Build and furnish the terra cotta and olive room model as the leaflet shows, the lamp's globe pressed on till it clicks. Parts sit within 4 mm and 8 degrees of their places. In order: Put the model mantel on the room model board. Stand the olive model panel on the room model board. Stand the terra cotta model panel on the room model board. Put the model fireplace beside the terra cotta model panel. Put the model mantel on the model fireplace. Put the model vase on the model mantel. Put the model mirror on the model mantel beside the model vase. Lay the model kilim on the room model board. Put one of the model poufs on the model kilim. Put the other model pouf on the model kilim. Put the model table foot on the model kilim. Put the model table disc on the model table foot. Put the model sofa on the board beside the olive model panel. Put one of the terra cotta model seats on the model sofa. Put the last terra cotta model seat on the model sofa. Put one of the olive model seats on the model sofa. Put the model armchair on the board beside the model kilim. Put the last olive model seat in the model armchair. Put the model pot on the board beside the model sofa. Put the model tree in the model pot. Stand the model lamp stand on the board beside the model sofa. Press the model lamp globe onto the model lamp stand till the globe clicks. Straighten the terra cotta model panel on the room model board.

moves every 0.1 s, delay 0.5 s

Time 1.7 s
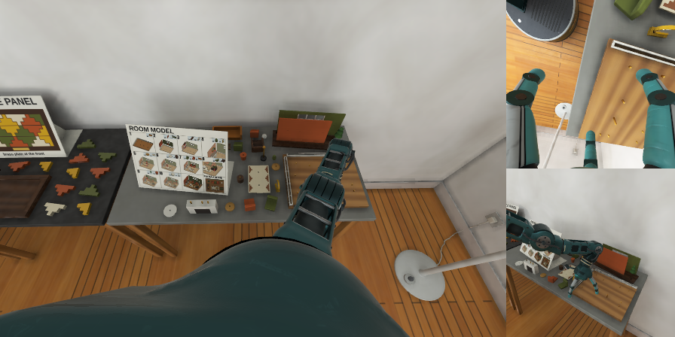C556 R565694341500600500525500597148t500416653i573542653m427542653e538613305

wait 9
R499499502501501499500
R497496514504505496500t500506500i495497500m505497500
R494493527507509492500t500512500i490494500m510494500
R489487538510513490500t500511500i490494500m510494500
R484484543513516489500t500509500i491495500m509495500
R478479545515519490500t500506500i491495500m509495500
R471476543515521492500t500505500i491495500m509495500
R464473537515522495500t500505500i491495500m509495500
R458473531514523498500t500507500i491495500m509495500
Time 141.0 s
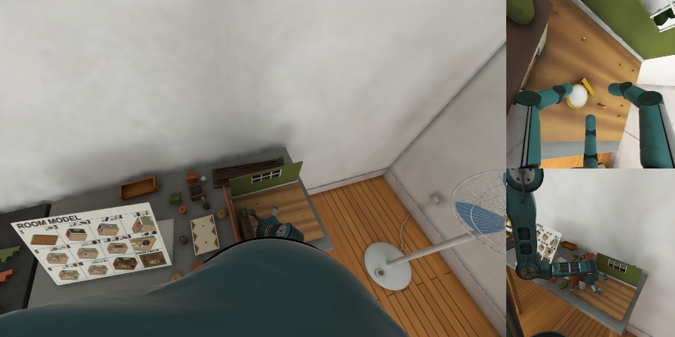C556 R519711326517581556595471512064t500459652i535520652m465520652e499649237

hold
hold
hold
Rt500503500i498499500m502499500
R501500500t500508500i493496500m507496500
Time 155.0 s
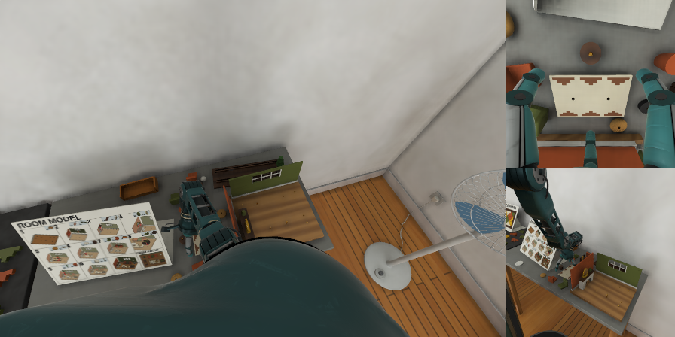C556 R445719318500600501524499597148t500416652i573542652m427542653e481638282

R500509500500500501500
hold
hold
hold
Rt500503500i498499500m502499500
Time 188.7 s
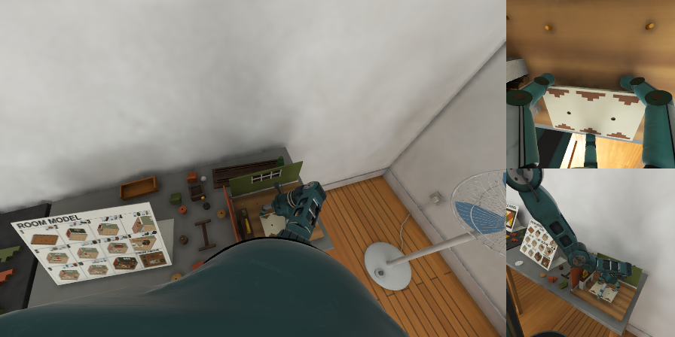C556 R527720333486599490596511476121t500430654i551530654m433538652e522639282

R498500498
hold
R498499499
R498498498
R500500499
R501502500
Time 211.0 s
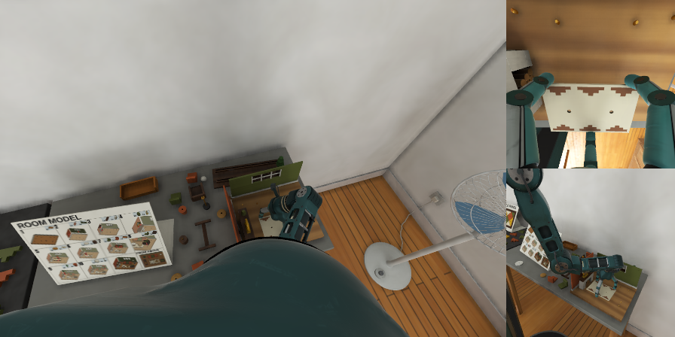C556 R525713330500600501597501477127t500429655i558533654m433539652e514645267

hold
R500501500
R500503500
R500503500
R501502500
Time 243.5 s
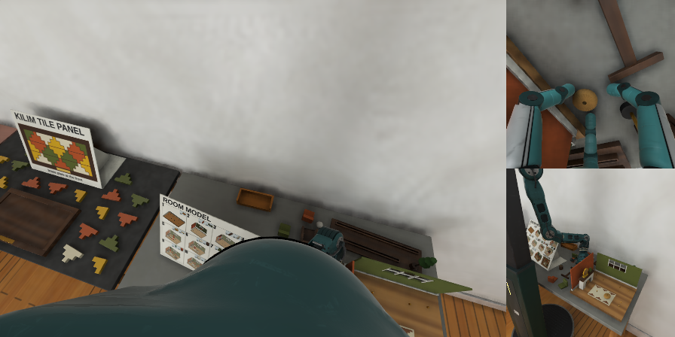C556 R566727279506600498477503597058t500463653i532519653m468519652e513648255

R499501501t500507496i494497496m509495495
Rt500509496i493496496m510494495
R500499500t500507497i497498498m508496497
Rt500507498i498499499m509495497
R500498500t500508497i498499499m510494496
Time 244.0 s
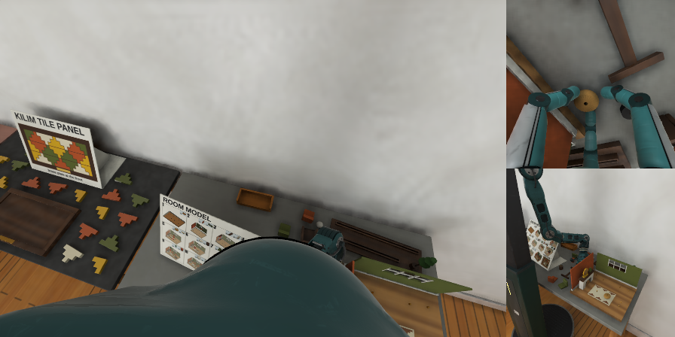C556 R566727279506600498477503597041t500471653i523513653m474515653e513648255

R499490499501500499500t500509497m511494496
R499479499503500497500t500510497i497498499m512493496
R497470497505501495500
R495463494507501493500
R493455492508501493500
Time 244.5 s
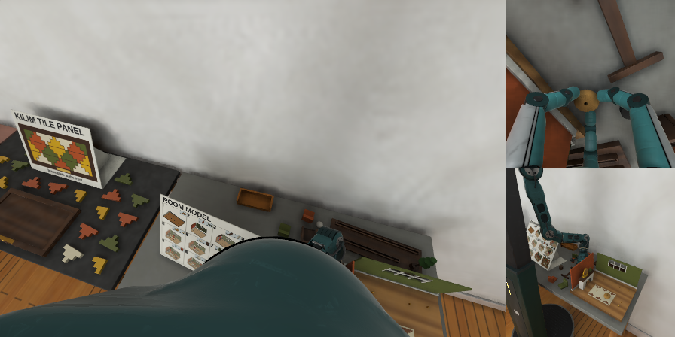C556 R566727279506600498477503597035t500472652i517510649m475515652e513648255

R493450492507501493500t500510497i498499500m513492495
R494449491506500494500t500505499i497498500m506496498
R501502501500500500500t500495503i506504504m494503504
Rt500495503i505503504m495503504
Rt500500501i499500501m500500501
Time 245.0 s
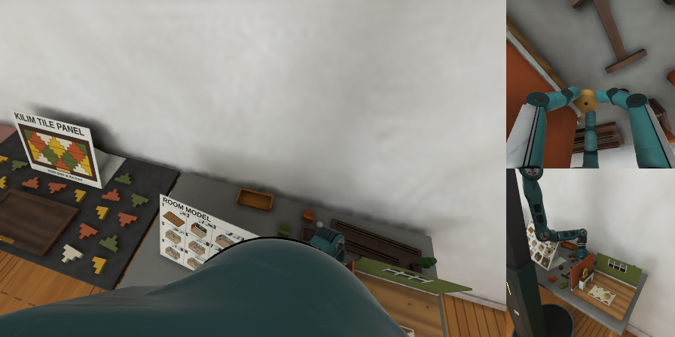C556 R565712277515599506478497597025t500477650i515509648m480512650e502649245

Rt500507497i491495496m509495496
R499500499t500508497i490494495m510494495
Rt500495502i506504503m494504503
R499503498498498502500t500486504i515508505m485509505
R500507496496495505500t500481503i519511504m480511504
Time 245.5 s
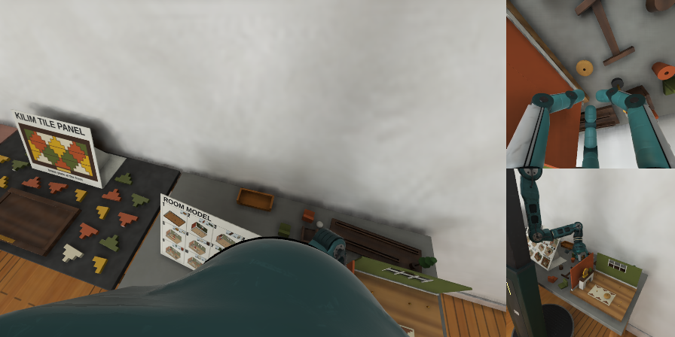C556 R564704277518598510478494597025t500478652i518510651m483510651e500649244

R501510495495493506500t500486501i514508501m486508501
R500512494495493507500
R500512494495493507500
R500512494495492507500
R499516495496494505500
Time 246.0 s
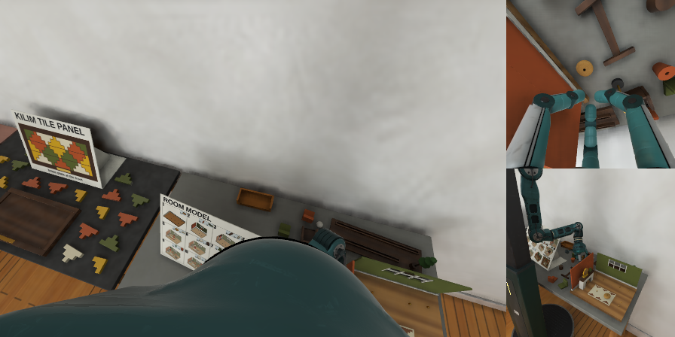C556 R564705276516598509476495597031t500475652i520512652m480511652e502649245

R498520497498497502500
R498521498499499501500
R499519498
R500512499
R500505500
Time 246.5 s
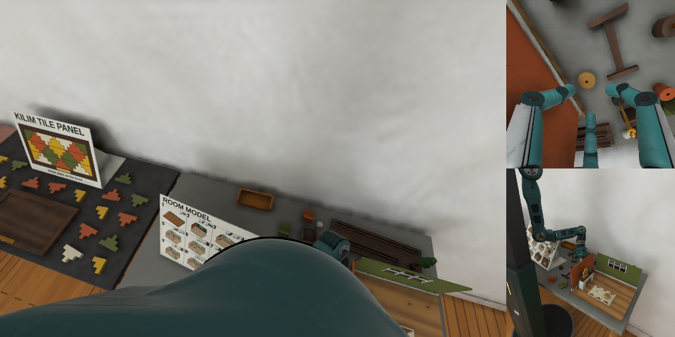C556 R563712272502600501463500593054t500464653i531518652m469518652e504649247

R500501500
hold
hold
R500501500
R501504500
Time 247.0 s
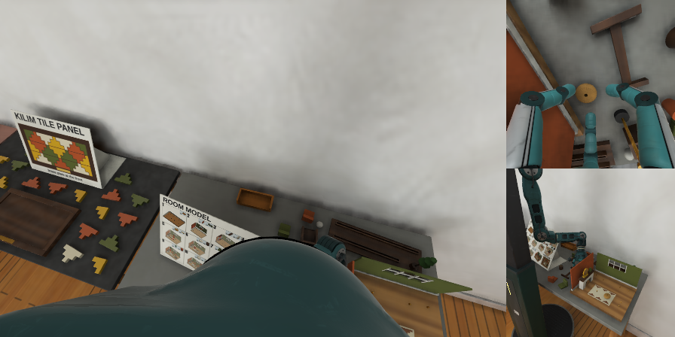C556 R563721271501600500461501592055t500464653i531518652m469518652e505649248

R502505501500500499500
R501505501
R501505501
R501506500
R500506500
R500505501
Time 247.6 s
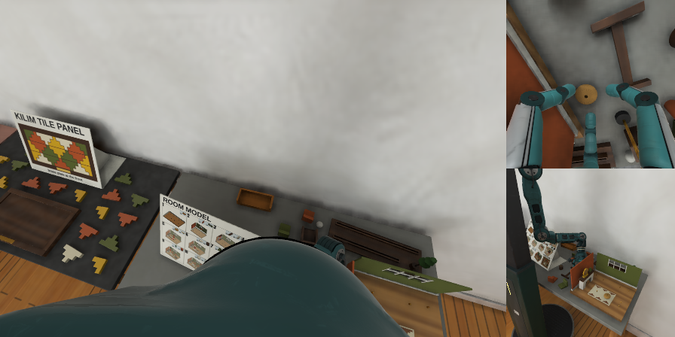C556 R563723272501600500462501592055t500464653i531518652m469518652e506649248

R500505501
R500505500
R500504500
R500504500
R500504500
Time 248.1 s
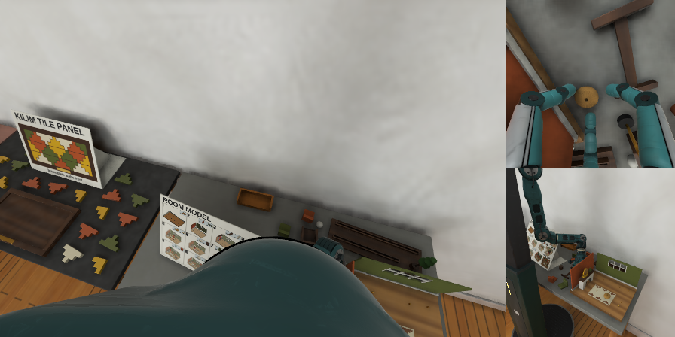C556 R563726272502600500462501592055t500464653i531518652m469518652e506649249

R500503500
R500500500
hold
hold
hold
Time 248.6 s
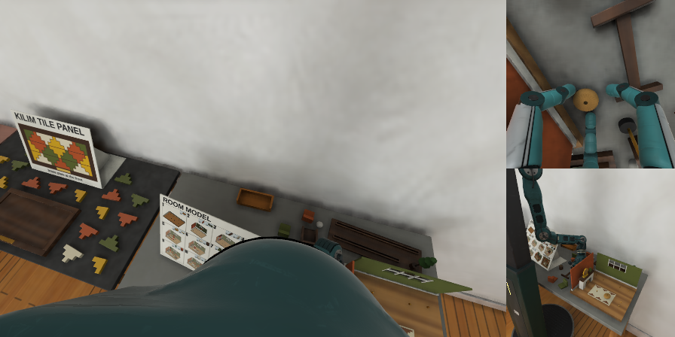C556 R563728272502600500461501592055t500464653i531518652m469518652e507649249

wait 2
Rt500504499i497499500m502499500
R500500499t500510500i493496500m507496500
Rt500512500i490494500m510494500
R500500500t500507500i493496500m507496500
Rt500502498i497498498m504498498
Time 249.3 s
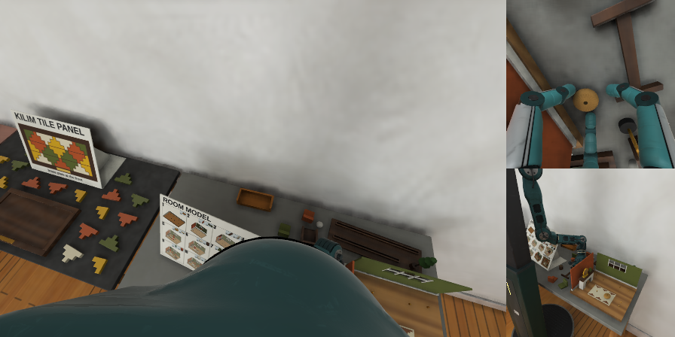C556 R563728272502600500462501592055t500464653i531518652m469518652e507649249

Rt500505497i495497497m509495496
Rt500508496i492496496m512493494
hold
Rt500511497i494496498m512493496
hold
hold
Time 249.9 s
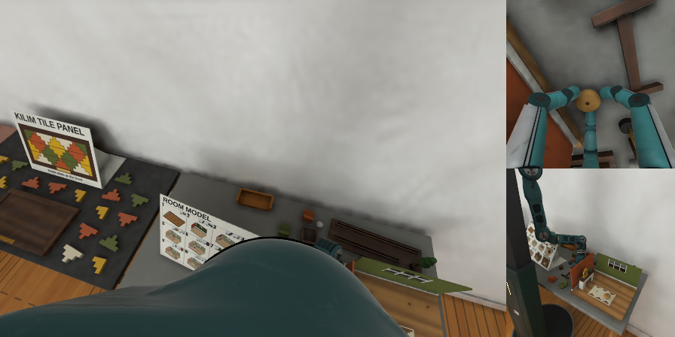C556 R563728272502600500462501592039t500471653i522513651m474515653e507649249

R500501500m512493495
Rt500507498i498499499m508495497
Rm508495497
Rt500508497i497498498m509494496
Rt500509497i495497498m510493496
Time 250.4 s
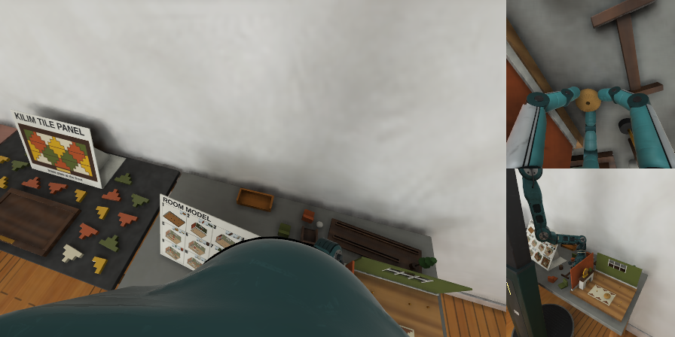C556 R563728272502600500462501592035t500472652i519511650m475514652e507649249

Rt500510496i494496497m512492495
Rm512492495
Rm512492495
R500498500m512492495
R498489501
R496479502501500499500
R493470501504498495500i495496498m511492495
R490463497506496492500i495496498m511492495
R489455493507495492500i495496498m511492495
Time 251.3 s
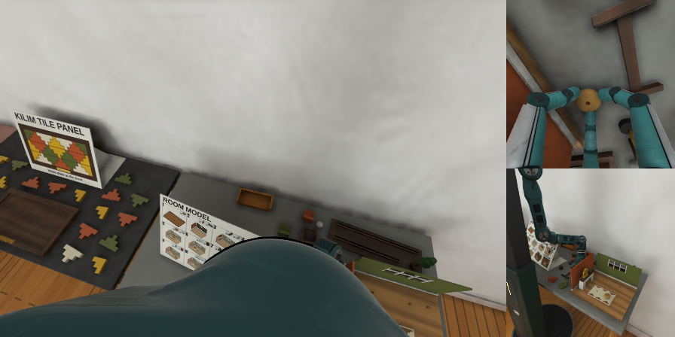C556 R563728272502600499462501592035t500472652i519511650m475514652e507649249

R490448490506495492500i495496498m511492495
R494445487505496492500i495496498m511492496
R499445485504497492500i495496498m511492496
R507450483503500493500i495496497m511492495
R514458480502502494500i495496498m511491495
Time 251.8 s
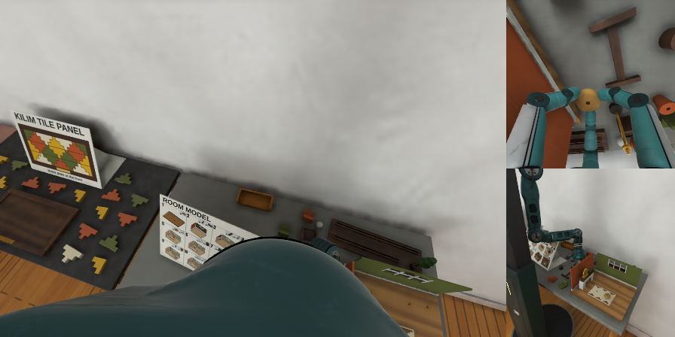C556 R560710271511599507457498590035t500472652i519511650m475514652e496649240

R524469478500505494500i495496498m511491495
R533480476498507494500i495496498m511491495
R541490475497508496500i495496498m511491495
R545499475496507498500i495496498m511491495
R548508474495505500500i495496498m511491495
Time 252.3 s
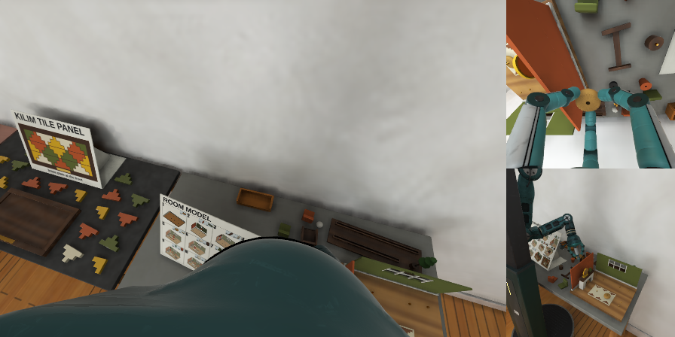C556 R561682263524596515454498589035t500472652i519511650m475514652e487647235

R550516472494504502500i495496498m511491495
R550523472494502504500i495496497m511491495
R549527473495501504500i495495497m511491495
R547529475496500504500i495495497m511491495
R543530478497499505500i495496498m511491495
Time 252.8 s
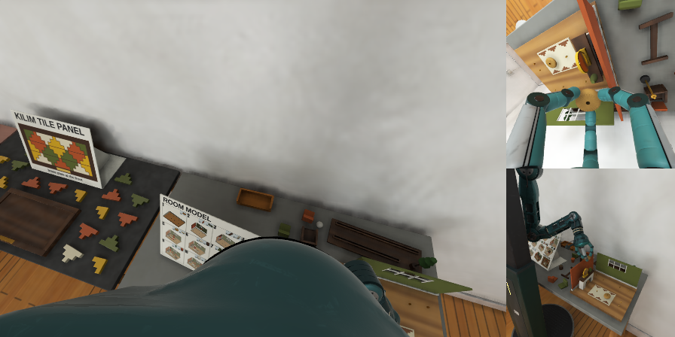C556 R583678248531595506465505594035t500472652i519511650m475514652e500649245

R536532482499499507500i495496498m511490495
R530532485500499508500i495496498m511490495
R523531489500499511500i495495498m511490495
R516529494500499513500i495495498m511490495
R509527497500499509500i495495498m511490495
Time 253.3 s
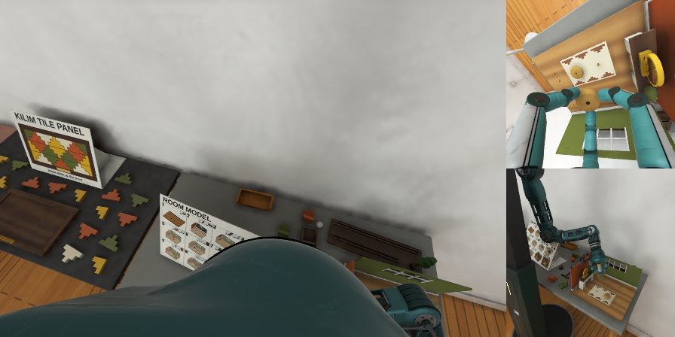C556 R608693234522598499465509593035t500472652i519511650m475514652e524646247

R503523499i495495497m510490495
R500513500i495495497m510490495
R499503501500500500500i495495497m510490495
Rt500507498i500498499m507492497
Ri500498500m507492497
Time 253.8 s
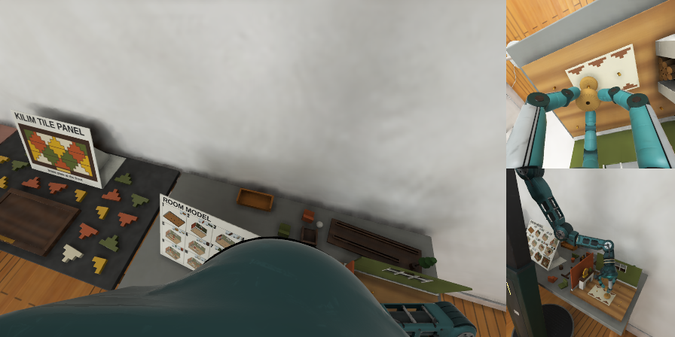C556 R619709228502600500463501593035t500472652i519511651m475514652e547637245

Ri500498500m507492497
R500503501500500499500i499497499m507492496
R500505501500500498500i499497499m507492497
R499505501i498497499m507492497
R499504500i499497499m507492497
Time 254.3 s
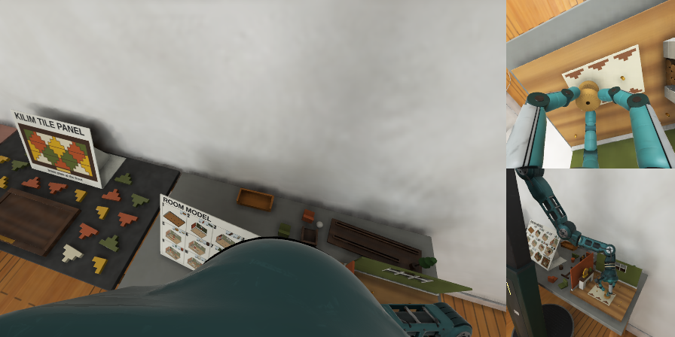C556 R619712228501600500463501593036t500472652i519511650m475514652e549636245

R500504500i499497499m507492497
R500504500i499497499m507492497
R500505500i499497499m507492497
R499505500t500508497i499497499m507492497
R500505501i499497499m507492497
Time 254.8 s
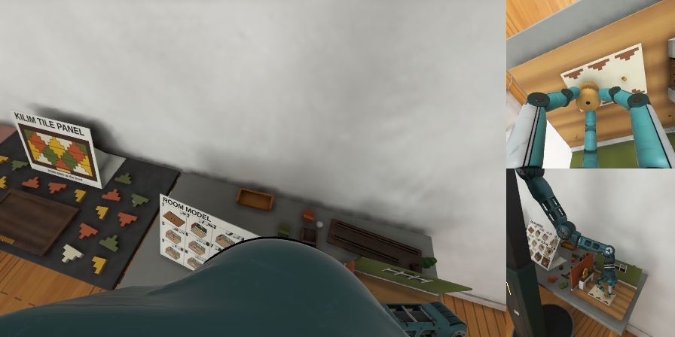C556 R619715229503600500462501593036t500472652i519511651m475514652e548636245

R500505501i499497499m507492496
R500505500i499497499m507492496
R500504500t500509497i498496499m508491496
R500502500t500508497i499497499m507492497
R500500500t500509497i497496498m509491496
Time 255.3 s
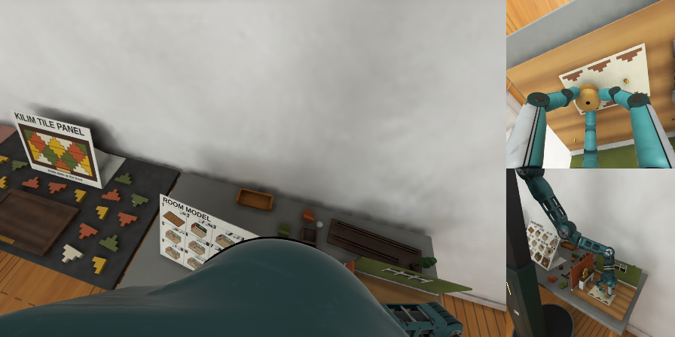C556 R619717229503600500463501593036t500472652i519511650m475514652e549635245

Ri496495498m509490496
Ri497496498m509490496
Ri497496499m509490496
Ri497496499m509490496
Ri497496499m509490496
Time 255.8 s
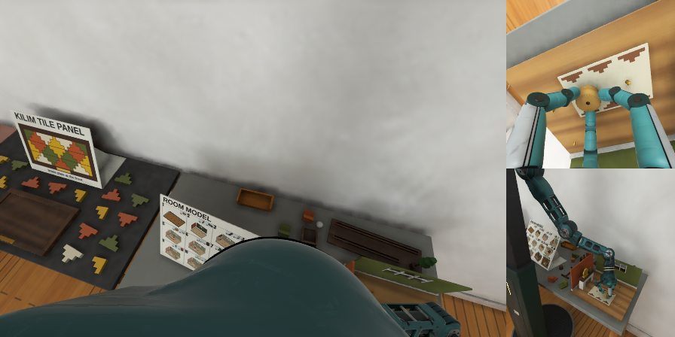C556 R619718229503600500463502593035t500473652i519511650m475514652e551635245

Rt500508497i497496498m508492496
R499501501t500503499i499498499m503496499
Rt500499500i501500500m499500500
Rt500499500i501501500
R500500500t500499500i502501500m498501500
R500500500t500498500i503501500m498501500
Rt500498500i503502500m498501500
R500491500t500498500
R500479500i503502501
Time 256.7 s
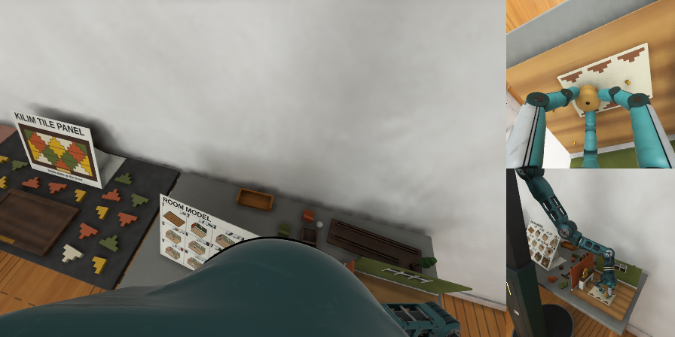C556 R619718229503600500463501593038t500470652i520511650m474515652e550635246

R498474501500502495500i504502501
R495473501502504488500i504502502
R489472503505508483500i504502501
R482470505508513481500t500499500
R476470508512518481500
R473471509516521483500
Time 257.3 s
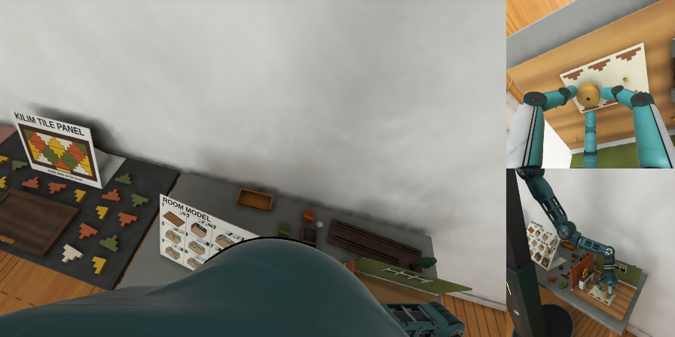C556 R619712229504600500463502593045t500468652i524514651m472516652e545638246

R471473509518522486500
R470476509519523488500
R469478509519523489500
R468479510520523491500
R467479511521524492500
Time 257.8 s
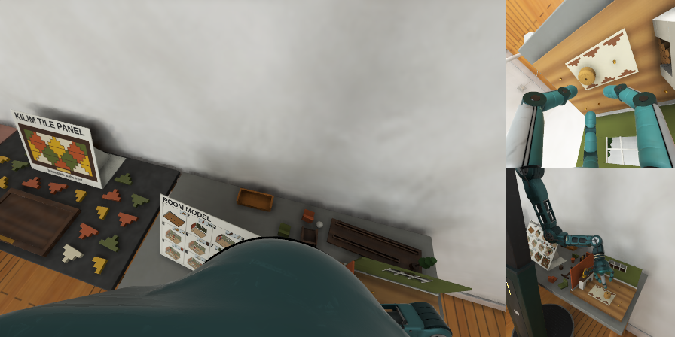C556 R611696232537593508486497599048t500467652i528516652m472516652e520647245

R467478512522524493500
R467480514522523495500
R467482515522523497500
R466487516522523499500
R464492515522523502500
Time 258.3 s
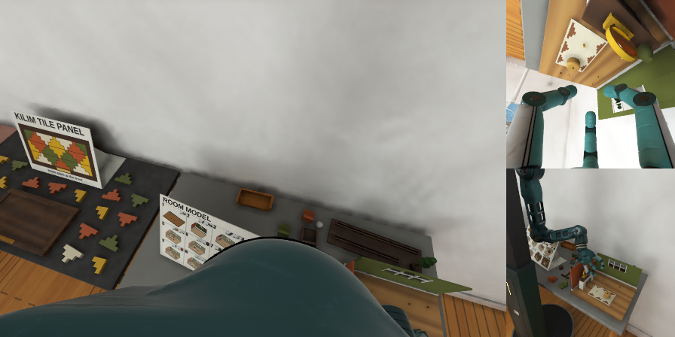C556 R595683238561577517523462589049t500467652i528516652m472516652e498649246

R465499514522522505500
R467505514521522508500
R469511514520523511500
R470514515519523513500
R471517515518522514500
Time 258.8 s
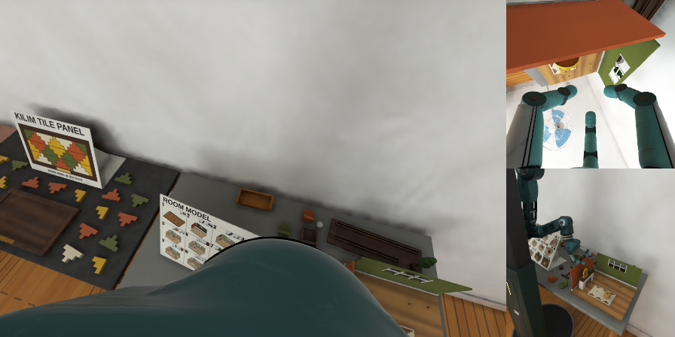C556 R577673246574566515552430549049t500467652i528516652m472516652e480646245

R472518515517522515500
R472519514516523516500
R473519514514523517500
R475517515513523517500
R476516515512523518500
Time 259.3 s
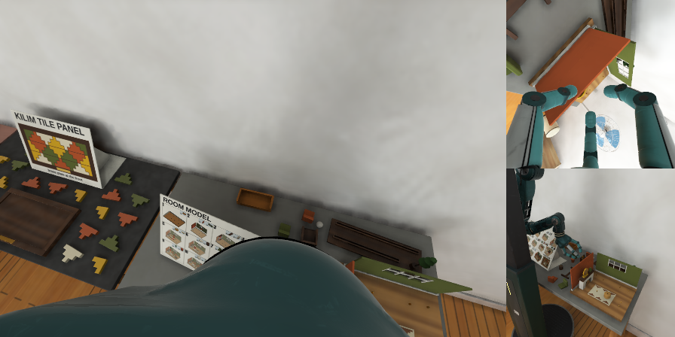C556 R559678253567574509574433495049t500467652i528516652m472516652e470643244

R477516514511523519500
R478517513510522520500
R479517513509521521500
R479517512507520521500
R479519512505517521500
